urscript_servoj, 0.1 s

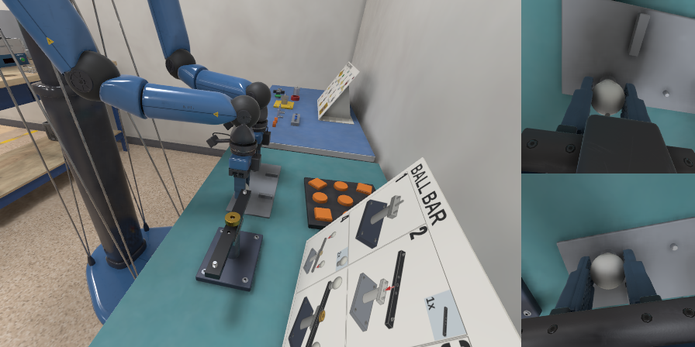R joints -23 17 69 0 -86 13, 500 -36 35, 0 0 -100, -17 99 0, 37. L joints -13 8 81 0 -89 23, 473 122 35, 0 0 -100, 17 -99 0, 37. Torso joints 831. Base. Camera 717 -539 435, -27 81 -53, 94 35 6
servoj([-0.4056, 0.2997, 1.1973, -0.0021, -1.4957, 0.2343]) # right
rq_move(155) # right
servoj([-0.2332, 0.1407, 1.4137, 0.0007, -1.5569, 0.4037]) # left
rq_move(155) # left
set_torso([0.831])
set_base([0.000, 0.000, 0.0000])

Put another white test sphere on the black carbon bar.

servoj([-0.4056, 0.2971, 1.2124, -0.0019, -1.5074, 0.2343]) # right
rq_move(176) # right
servoj([-0.2336, 0.1382, 1.4232, 0.0006, -1.5635, 0.4042]) # left
rq_move(255) # left
set_base([0.000, 0.000, 0.0001])
